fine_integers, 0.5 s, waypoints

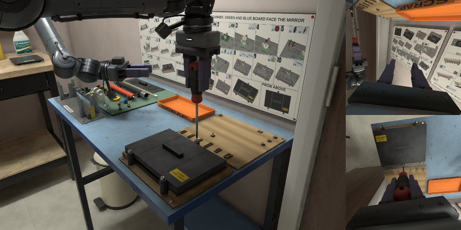R 268 -244 193, 0 0 -100, -7 100 0, 32. L 317 54 162, 70 -71 0, 71 70 0, 44. Base. Camera -147 -679 385, 56 72 -41, 78 -62 -3
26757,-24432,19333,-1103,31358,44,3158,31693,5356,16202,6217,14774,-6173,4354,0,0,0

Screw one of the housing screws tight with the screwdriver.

26761,-24425,19300,-17740,25866,-39,11,31688,5364,16199,6221,14770,-6180,4354,-1,-2,0
